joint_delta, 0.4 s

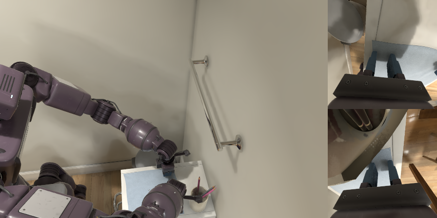R joints 94 38 -102 69 -91 53 -128, 717 -122 21, 0 1 -100, 4 -100 -2, 28. L joints 66 20 -41 65 -141 87 46, 713 63 23, 0 1 -100, 6 -100 -1, 29. Torso joints 139. Camera 601 -604 1173, 10 68 -73, 99 -14 1

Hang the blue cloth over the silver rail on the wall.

R485486502470502492483501 L503488494462499477488500
